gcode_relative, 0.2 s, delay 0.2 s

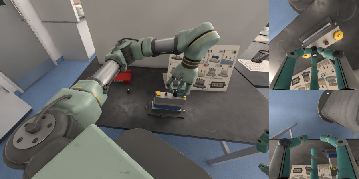R 326 -205 1032, 0 0 -100, 0 100 0, 41, tips 0 -29 146, 24 14 146, -24 14 146. L 469 76 983, 0 0 -100, -42 91 0, 18, tips 0 18 147, 13 -8 145, -15 -8 146. Base. Head 37 46. Camera 90 47 1332, 56 42 -72, 60 -80 0

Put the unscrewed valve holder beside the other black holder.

T1 G91 G1 X0.0 Y0.0 Z0.0 A0.0 B0.0 C0.0 S40.8
T2 G91 G1 X-0.1 Y-0.4 Z5.1 A0.1 B-0.2 C0.2 S0.5
T2 M100 (index) 0.8 -1.0 1.3
